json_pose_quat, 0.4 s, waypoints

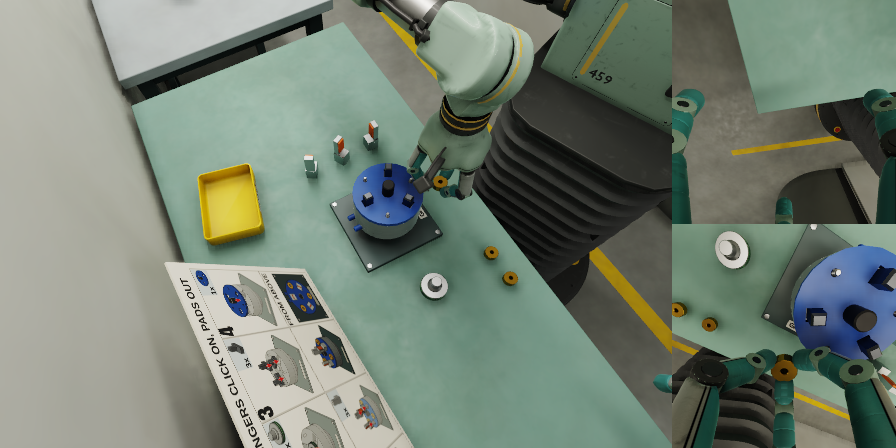R 400 -127 148, 0 -1 -100, -36 -93 1, 18, tips 0 -16 147, 15 9 146, -15 9 147. L 487 304 217, 0 0 -100, 0 -100 0, 142, tips 0 82 147, 71 -41 147, -71 -41 147. Base. Camera 731 3 689, -28 -34 -90, -68 73 -6
{"right": {"position": [0.400, -0.127, 0.148], "rotation": [0.003, 0.983, -0.185, 0.003], "gripper": 0.018, "thumb": [0.000, -0.016, 0.147], "index": [0.015, 0.009, 0.146], "middle": [-0.015, 0.009, 0.147]}, "left": {"position": [0.487, 0.304, 0.217], "rotation": [0.000, -1.000, 0.000, 0.001], "gripper": 0.142, "thumb": [0.000, 0.082, 0.147], "index": [0.071, -0.041, 0.147], "middle": [-0.071, -0.041, 0.147]}, "base": [0.000, 0.000, 0.000]}

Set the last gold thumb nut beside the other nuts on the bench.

{"right": {"position": [0.363, -0.058, 0.065], "rotation": [0.000, 0.932, -0.361, 0.000], "gripper": 0.003, "thumb": [0.000, -0.007, 0.143], "index": [0.005, 0.003, 0.141], "middle": [-0.005, 0.002, 0.141]}}
